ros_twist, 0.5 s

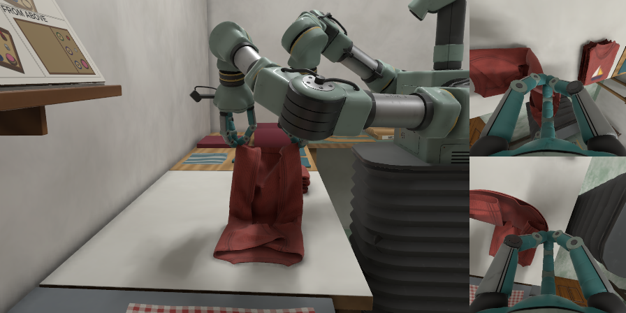R 383 98 217, 1 -35 -94, -98 18 -8, 0, tips 0 -8 144, 4 1 146, -5 5 148. L 538 91 216, 1 -34 -94, 48 -82 31, 0, tips 0 2 146, 6 -5 148, -9 -6 145. Base. Camera 430 1054 368, 11 -97 -20, -99 -11 -2

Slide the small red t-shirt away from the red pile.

right_twist: {linear: {x: 0.000, y: -0.005, z: -0.001}, angular: {x: 0.00, y: 0.00, z: 0.00}}
right_gripper: {position: 0.026}
right_thumb: {thumb_x: 0.000, thumb_y: 0.000, thumb_z: 0.000}
right_index: {index_x: 0.000, index_y: 0.000, index_z: 0.000}
right_middle: {middle_x: 0.000, middle_y: 0.000, middle_z: 0.000}
left_twist: {linear: {x: -0.001, y: -0.005, z: 0.001}, angular: {x: 0.00, y: 0.00, z: 0.00}}
left_gripper: {position: 0.026}
left_thumb: {thumb_x: 0.000, thumb_y: 0.000, thumb_z: 0.000}
left_index: {index_x: 0.000, index_y: 0.000, index_z: 0.000}
left_middle: {middle_x: 0.000, middle_y: 0.000, middle_z: 0.000}
cmd_vel: {linear: {x: 0.000, y: 0.002}, angular: {z: 0.000}}
